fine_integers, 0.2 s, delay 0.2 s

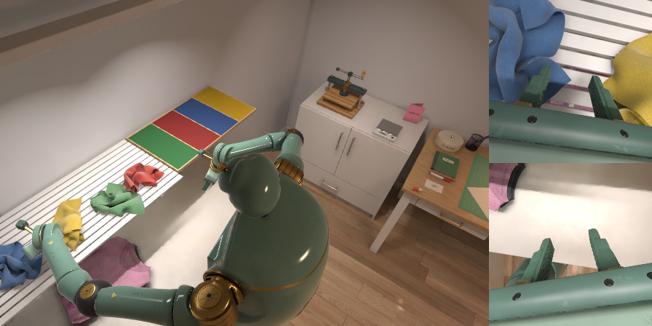R 361 -322 1183, 34 5 -94, 17 -99 1, 49. L 708 232 1200, 58 -4 -81, -17 -98 -7, 54. Base. Camera -129 545 2302, 25 -66 -70, -90 -42 8
36083,-32171,118276,-30573,-2627,-5461,4915,70850,23193,119957,-29677,2870,-9523,5353,0,0,0

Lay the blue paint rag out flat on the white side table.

36083,-32184,118269,-30569,-2627,-5461,4915,71162,23081,117603,-29631,3035,-9740,5500,-1,6,-3
